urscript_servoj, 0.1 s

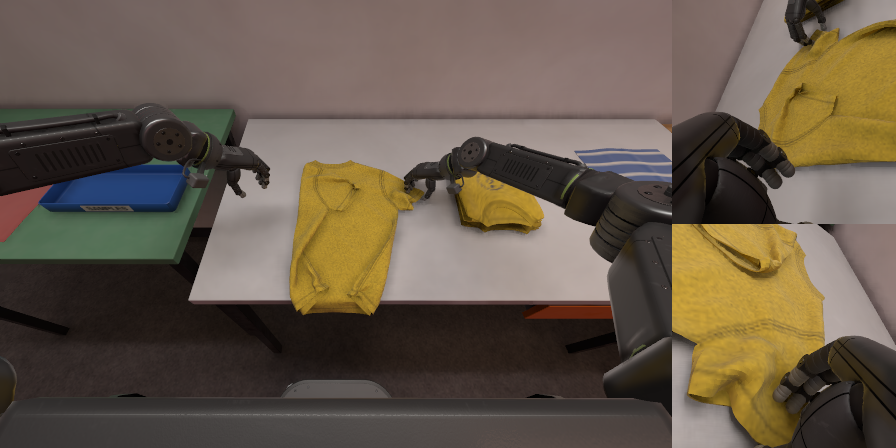R joints 76 41 -99 64 115 -38 -44, 625 -225 833, 0 0 -100, 63 78 0, 34, tips 13 16 105, 18 62 105, 3 62 105, -10 63 102, -23 63 91. L joints 102 58 -113 107 96 -39 -6, 519 182 964, 1 0 -100, -61 79 0, 35, tips 12 -16 104, 18 -63 105, 3 -63 105, -10 -64 102, -24 -65 92. Torso joints 723. Base. Head 0 54. Camera 127 0 1383, 58 0 -81, 0 -100 0
servoj([1.3194, 0.7239, -1.7208, 1.1171, 2.0028, -0.6634, -0.7655]) # right
rq_move(148) # right
set_thumb([0.013, 0.016, 0.105]) # right
set_index([0.018, 0.062, 0.105]) # right
set_middle([0.003, 0.062, 0.105]) # right
set_ring([-0.010, 0.063, 0.102]) # right
set_little([-0.023, 0.063, 0.091]) # right
servoj([1.7821, 1.0091, -1.9700, 1.8743, 1.6722, -0.6818, -0.1124]) # left
rq_move(144) # left
set_thumb([0.012, -0.016, 0.104]) # left
set_index([0.018, -0.063, 0.105]) # left
set_middle([0.003, -0.063, 0.105]) # left
set_ring([-0.010, -0.064, 0.102]) # left
set_little([-0.024, -0.065, 0.092]) # left
set_torso([0.723])
set_base([0.000, 0.000, 0.0000])
set_head([0.0017, 0.9498])

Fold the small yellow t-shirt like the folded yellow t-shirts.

servoj([1.3186, 0.7155, -1.7210, 1.1092, 2.0015, -0.6638, -0.7635]) # right
rq_move(172) # right
set_thumb([0.013, 0.020, 0.105]) # right
set_index([0.018, 0.057, 0.105]) # right
set_middle([0.003, 0.059, 0.105]) # right
set_ring([-0.010, 0.058, 0.102]) # right
set_little([-0.023, 0.057, 0.091]) # right
set_little([-0.023, -0.065, 0.091]) # left
set_base([0.000, 0.000, -0.0001])
